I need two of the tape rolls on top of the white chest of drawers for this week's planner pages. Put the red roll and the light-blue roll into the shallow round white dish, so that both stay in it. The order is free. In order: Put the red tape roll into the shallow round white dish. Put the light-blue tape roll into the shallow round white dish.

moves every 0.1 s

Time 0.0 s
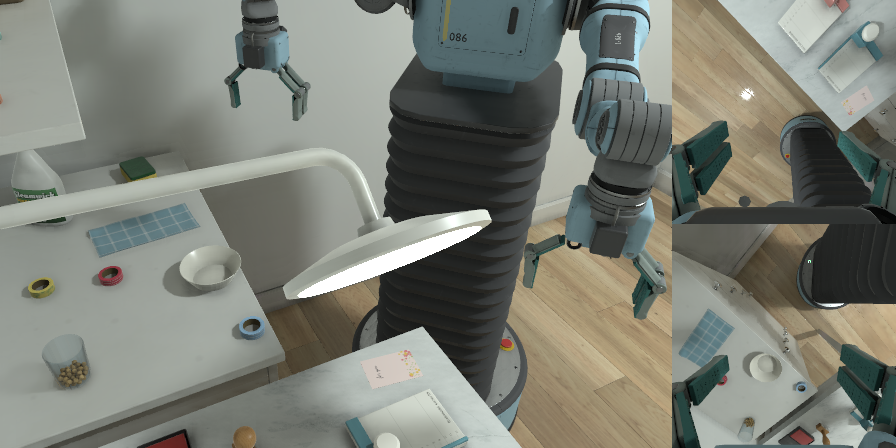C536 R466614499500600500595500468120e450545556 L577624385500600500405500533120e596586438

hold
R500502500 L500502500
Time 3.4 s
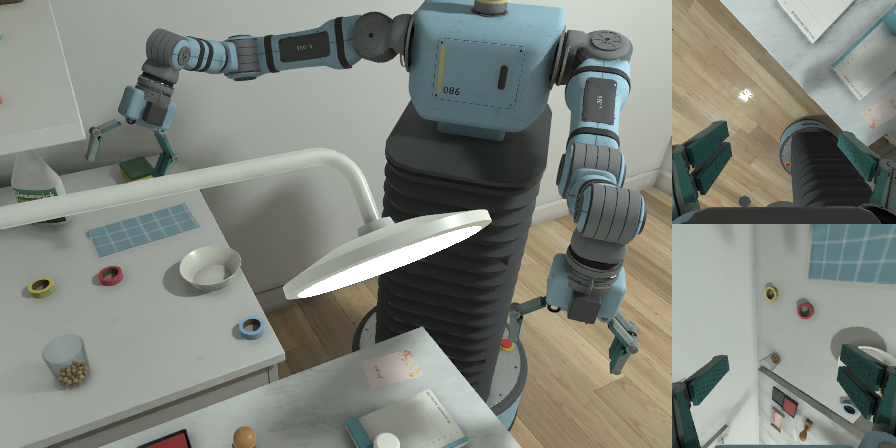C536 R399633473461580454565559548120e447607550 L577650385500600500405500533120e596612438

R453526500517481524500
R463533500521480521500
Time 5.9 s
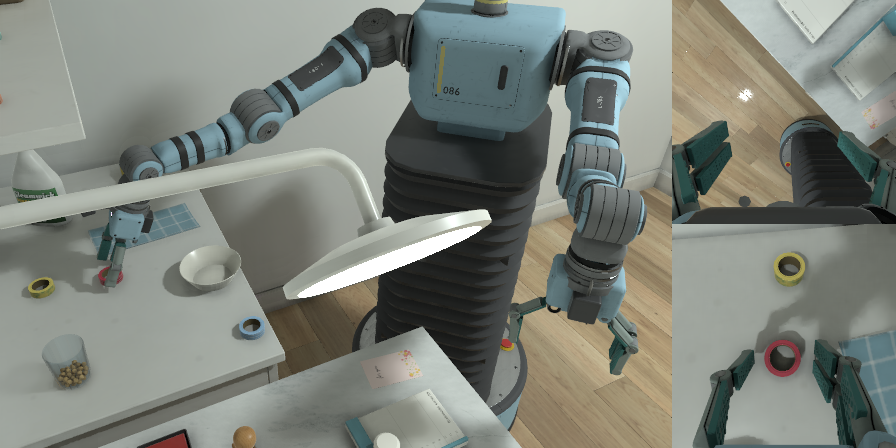C536 R387681464459590485465500594072e459620507 L577650385500600500405500533120e596612438

R500502500
L500500500
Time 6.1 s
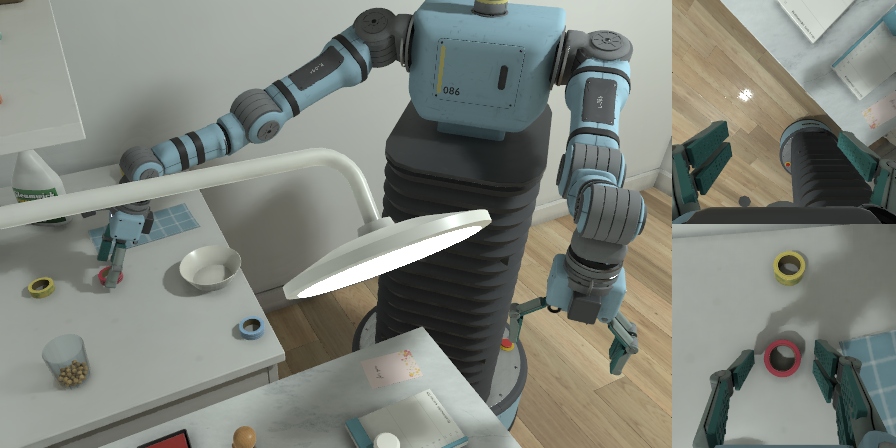C536 R387681464459590485465500594072e459620507 L577650385500600500405500533120e596612438

hold
R500500500500500501462
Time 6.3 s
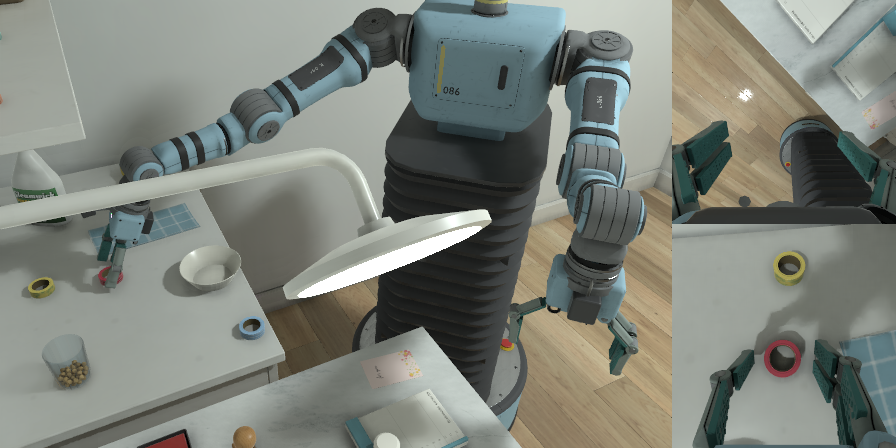C536 R387681464459590485465500594070e459620507 L577650385500600500405500533120e596612438

hold
R501500500
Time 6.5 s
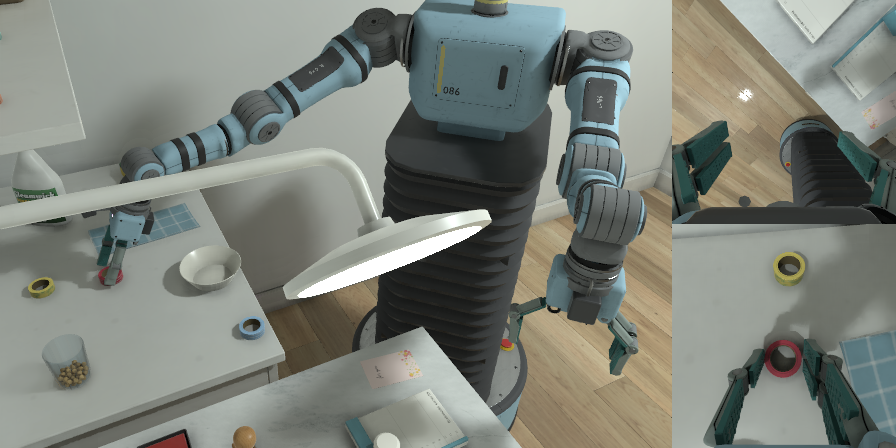C536 R387681464458590485465500594044e459621507 L577650385500600500405500533120e596612438

hold
hold
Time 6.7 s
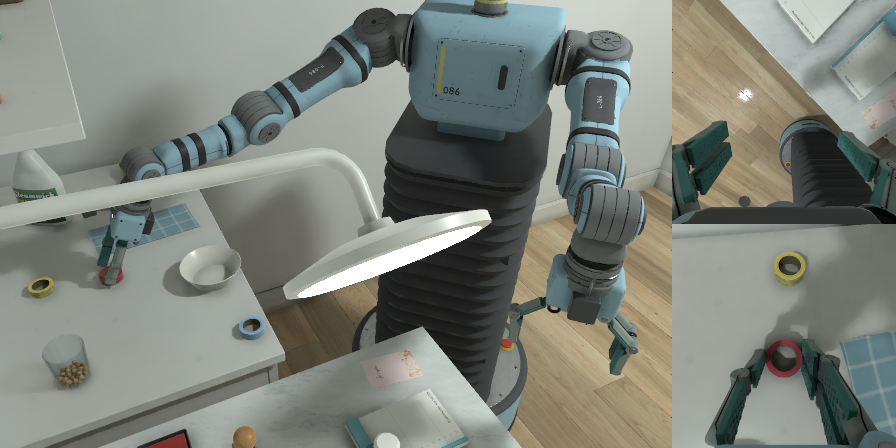C536 R387681464458590485465500594044e459621507 L577650385500600500405500533120e596612438

hold
R500490500
R502478500500499499500
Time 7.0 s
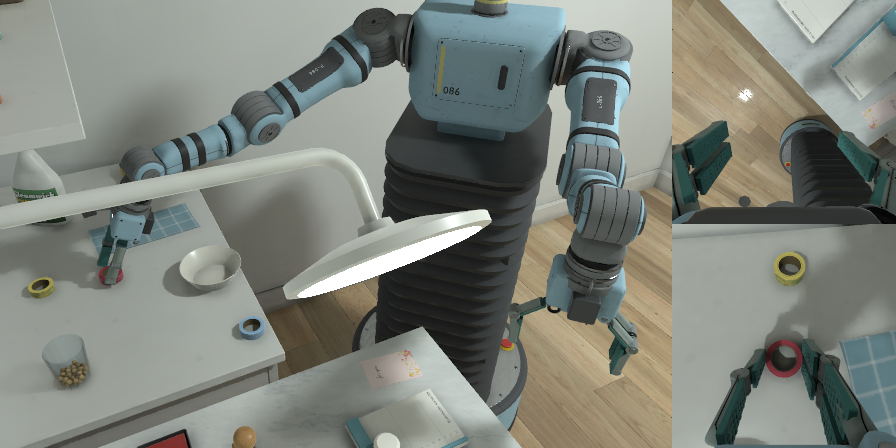C536 R387680463458590485465500594044e459622508 L577650384500600500405500533120e596612438

R509467500500497499500
R519464501501494498500
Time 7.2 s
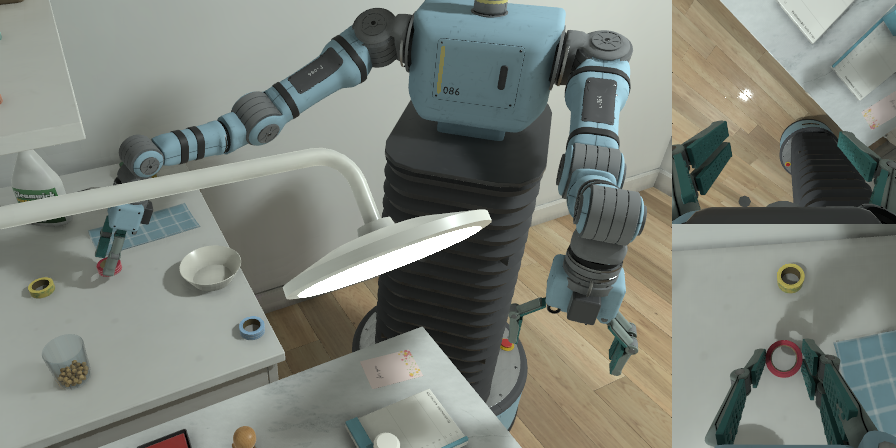C536 R388675463459590485465500594044e459624511 L577650384500600500405500533120e596612438

R534471501501491497500
R545481501502489496500
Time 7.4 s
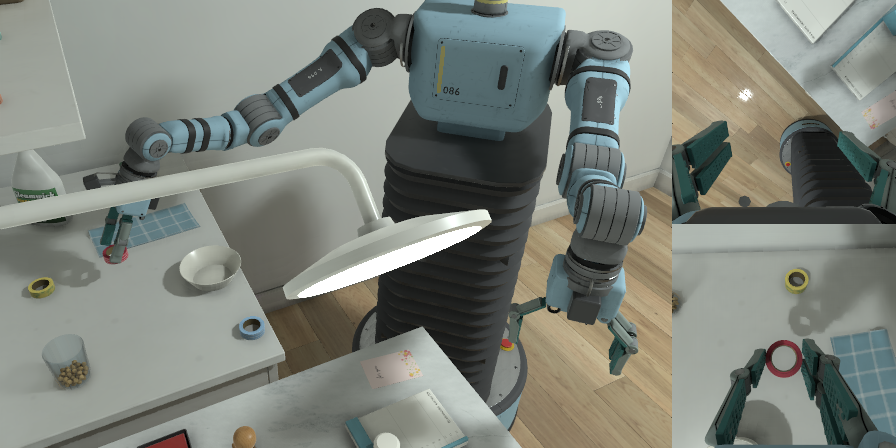C536 R395666463460590482459500591044e458628516 L577650385500600500405500533120e596612438

R552491501502487495500
R555497501503486494500
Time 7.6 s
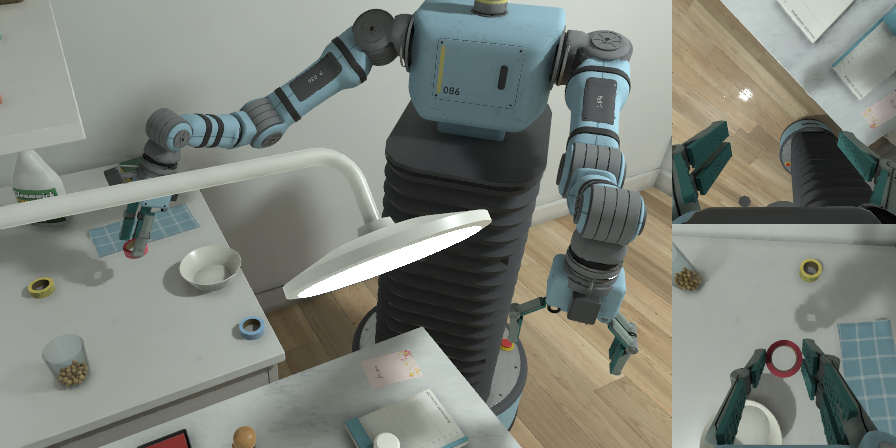C536 R406664464462590480451499587044e459632522 L577650385500600500405500533120e596612438

R554502501503487494500
R553504500503488494500
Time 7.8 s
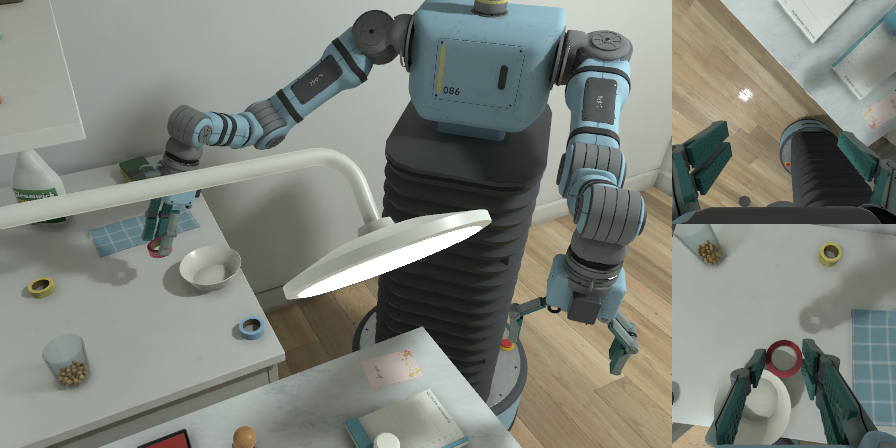C536 R417664464467592478443499582044e460635526 L577650385500600500405500533120e596612438

R547506500502490495500
R541507500502491496500
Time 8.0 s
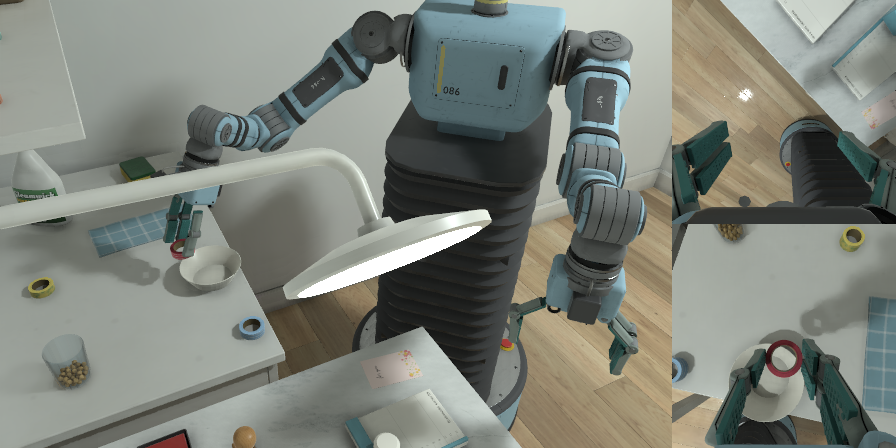C536 R427665464470593477437499577044e462638528 L577650385500600500405500533120e596612438

R531508500501494496500
R521508500501496497500
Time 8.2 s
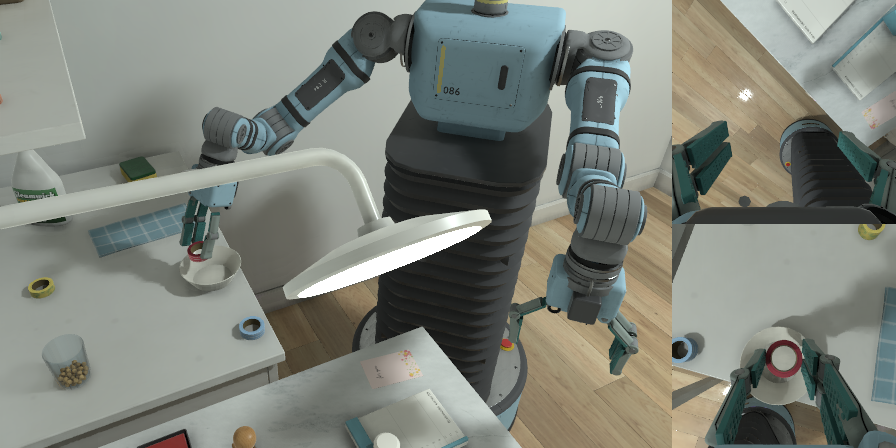C536 R434666464473593476433500574044e463640529 L577650385500600500405500533120e596612438

R511506500
R504502500
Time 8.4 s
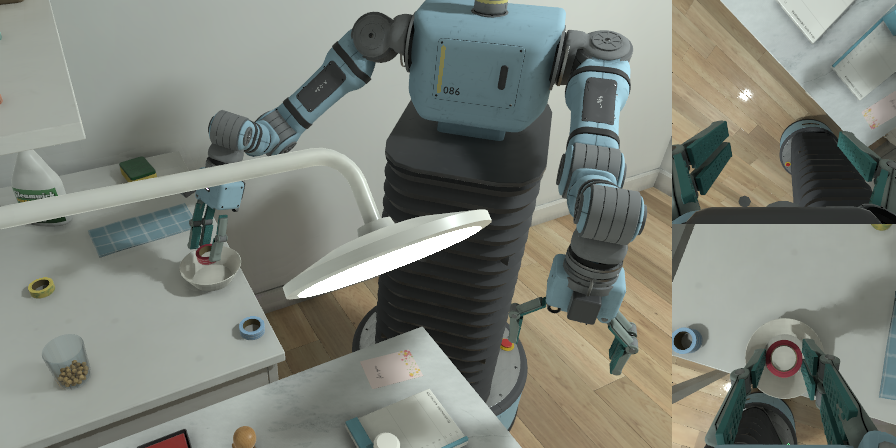C536 R437668464474594476432500573044e465642529 L577650385500600500405500533120e596612438

hold
hold
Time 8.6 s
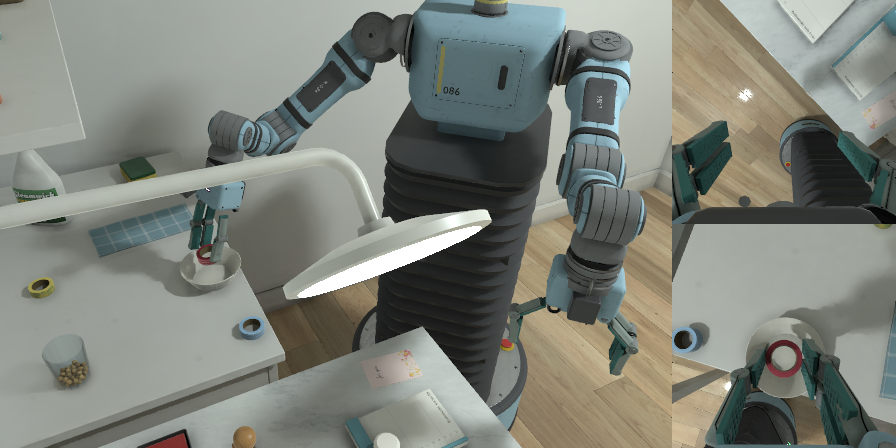C536 R437668464475594477432500573044e465641529 L577650385500600500405500533120e596612438

R500506501
R500514502
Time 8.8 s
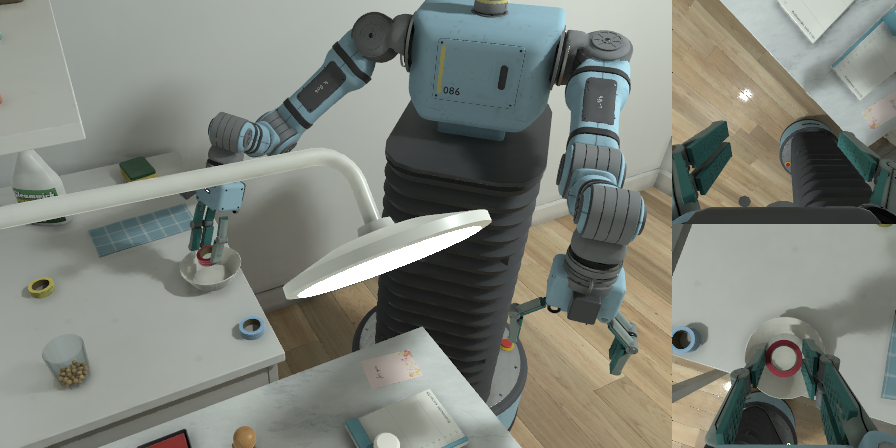C536 R437669464475594477432500573044e465642529 L577650385500600500405500533120e596612438

R501520502
R501522501
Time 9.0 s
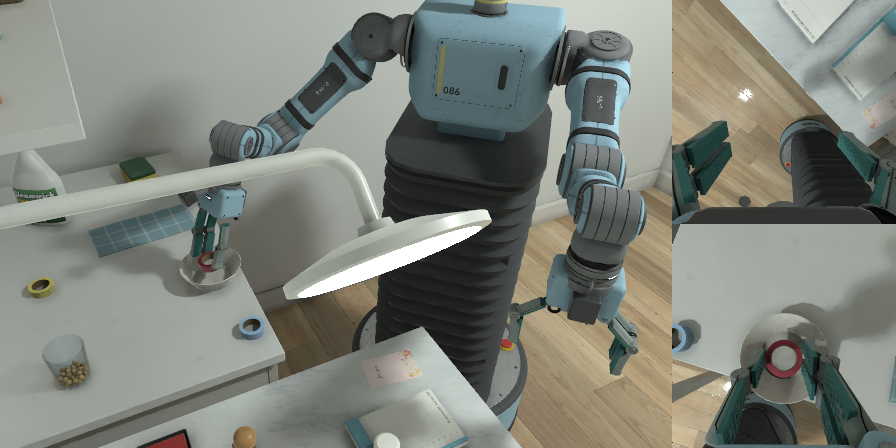C536 R437674464475594477432500573044e466643531 L577650385500600500405500533120e596612438

R500519500
R500513500
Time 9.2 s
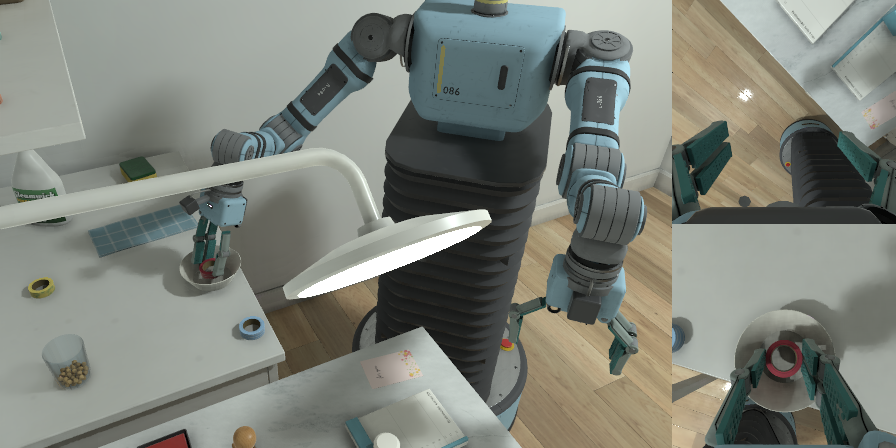C536 R437678464475594477432500573044e467645532 L577650385500600500405500533120e596612438

R500508501
R501504500500500500514
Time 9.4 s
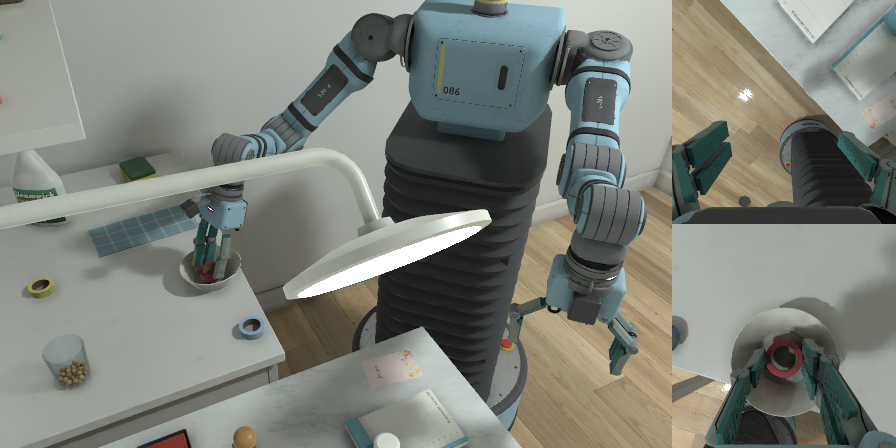C536 R437679464475594477432500573044e468645532 L577650384500600500405500533120e596612438

R501502500500500500507
hold
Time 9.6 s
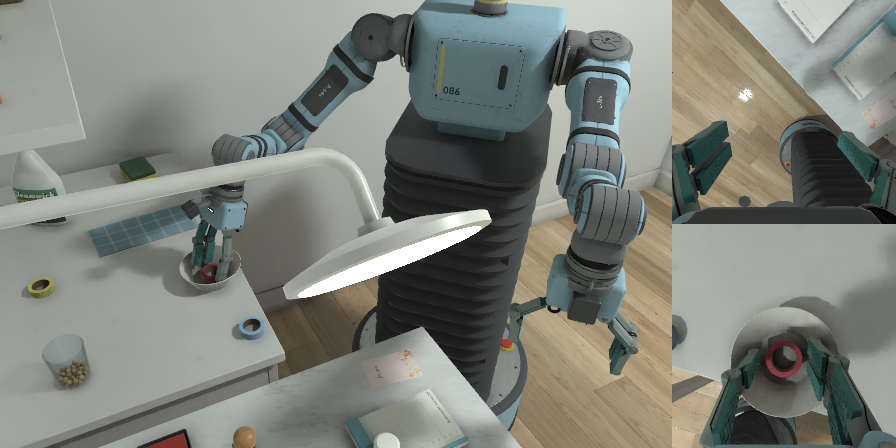C536 R437680464475594477432500573055e468646532 L577650385500600500405500533120e596612438

hold
hold
hold
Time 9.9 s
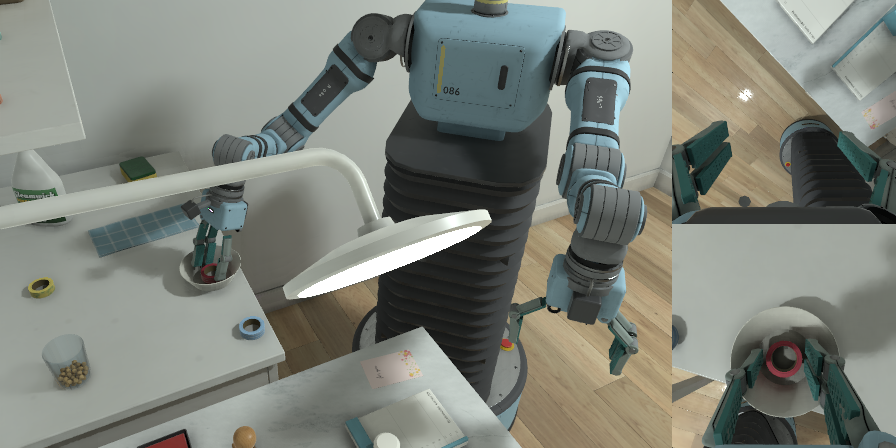C536 R437680464475594477432500573051e468646532 L577650385500600500405500533120e596612438

R501490499
R503480497
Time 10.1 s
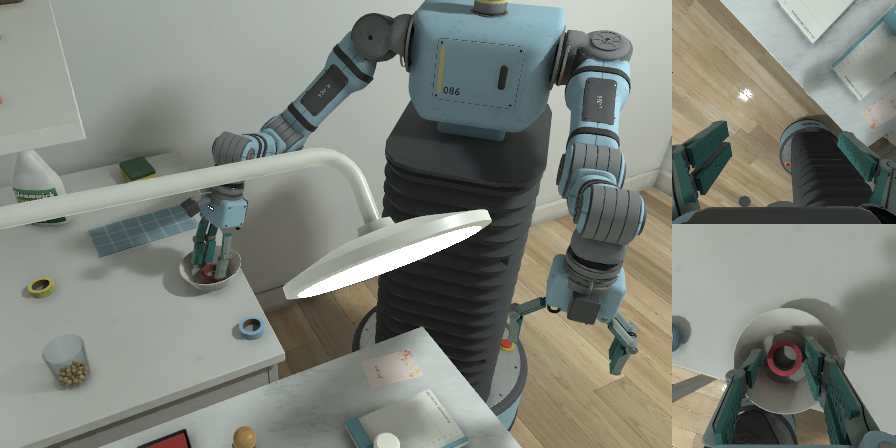C536 R437677464475594476432500573051e468645532 L577650385500600500405500533120e596612438

R510474487
R519474476500500500507
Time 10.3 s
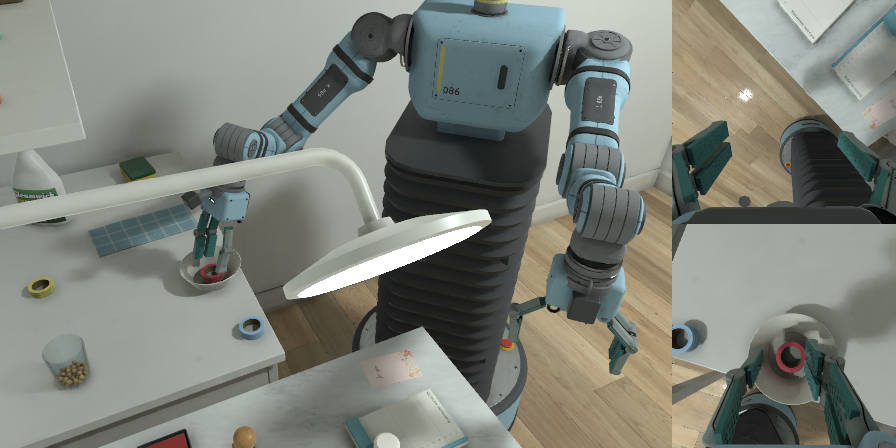C536 R440671461475594476432500573051e468645528 L577650385500600500405500533120e596612438

R527482465
R532491459501500500513
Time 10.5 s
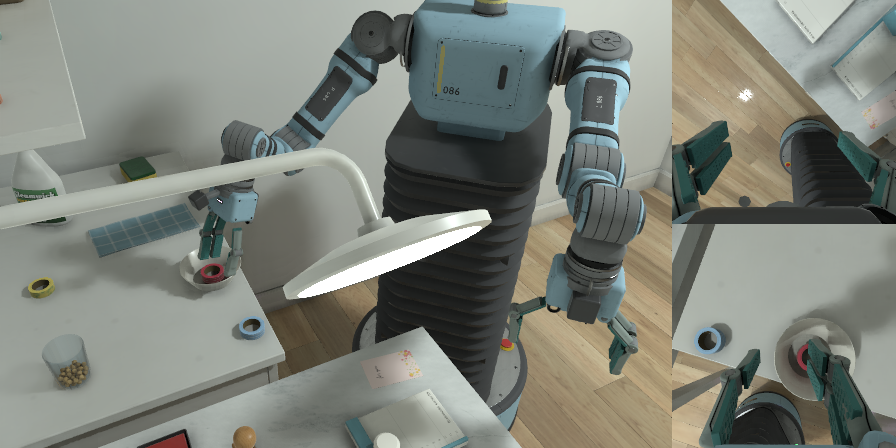C536 R446668454475594476432500573060e473646519 L577650385500600500405500533120e596612438

R535497456
R535500457500500500507
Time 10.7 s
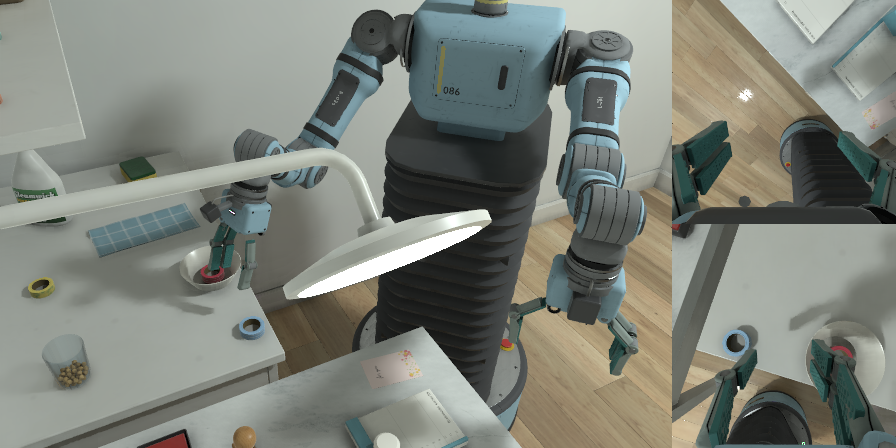C536 R453668444475594478432500573067e481647507 L577650384500600500405500533120e596612438

R531502463
R526503469
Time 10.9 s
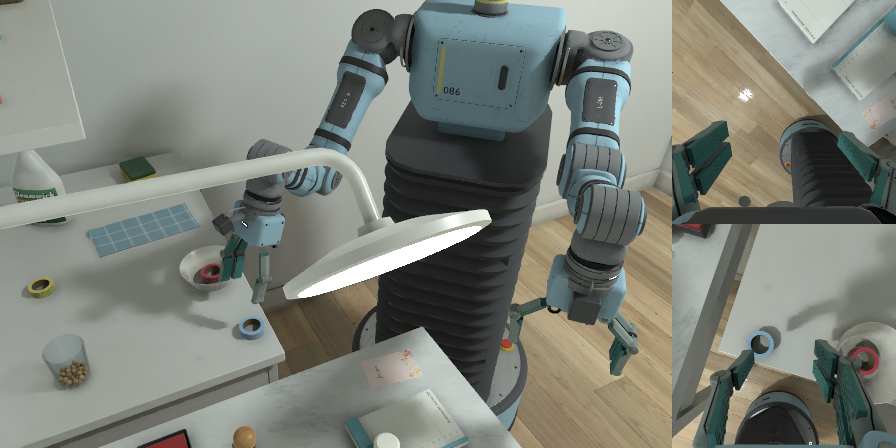C536 R459669437476594478432500573072e489646499 L577650384500600500405500533120e596612438

R520504476
R514504483
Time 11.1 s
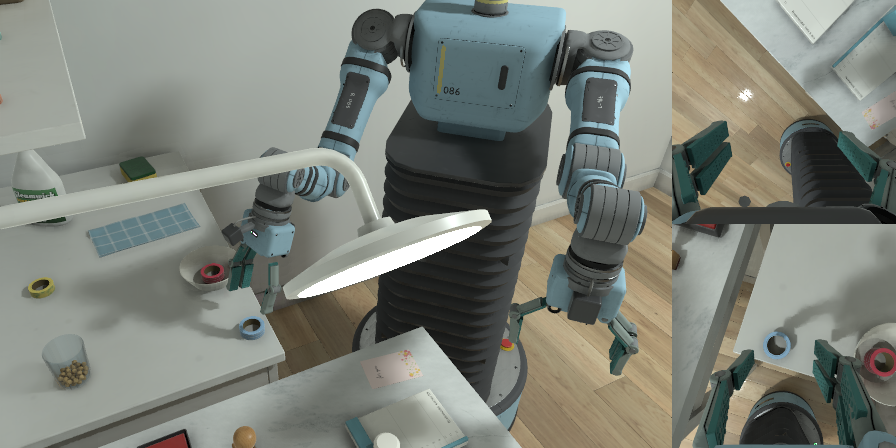C536 R463669432475594478432500573072e494645495 L577650384500600500405500533120e596612438

R507503491
hold
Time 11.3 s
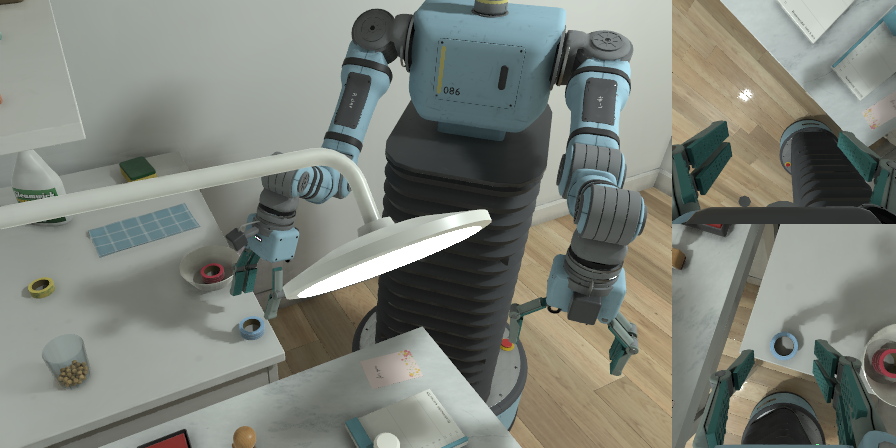C536 R464670431475594478432500573072e496645493 L577650384500600500405500533120e596612438

hold
hold
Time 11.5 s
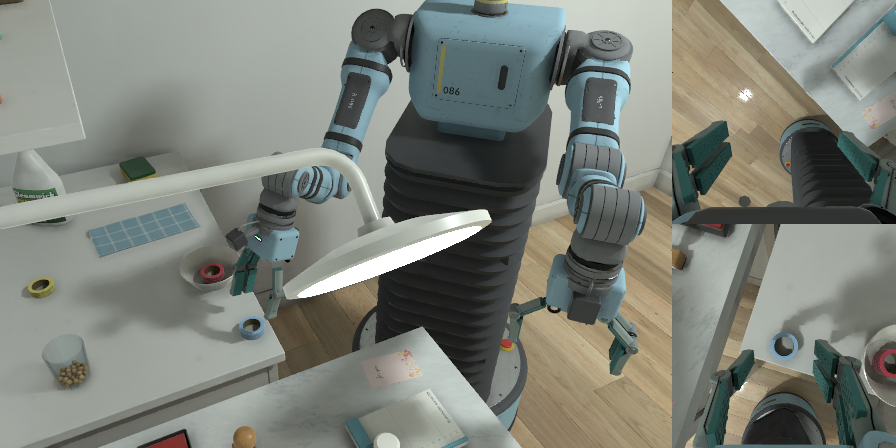C536 R464670431475594477432500573072e496645494 L577650385500600500405500533120e596612438

R497506497
R494512495
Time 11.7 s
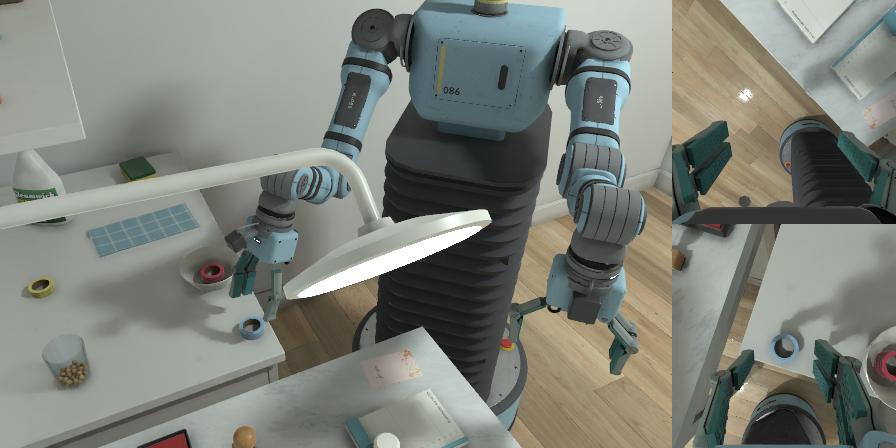C536 R463672430475594477432500573072e496645494 L577650385500600500405500533120e596612438

R493518496
R495520497
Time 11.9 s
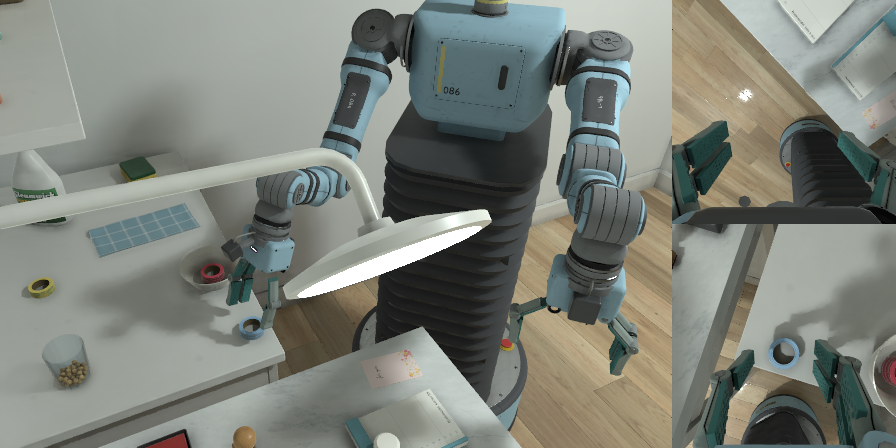C536 R462674429475594477432500573072e495645494 L577650384500600500405500533120e596612438

R498519499
R500514500499500501500
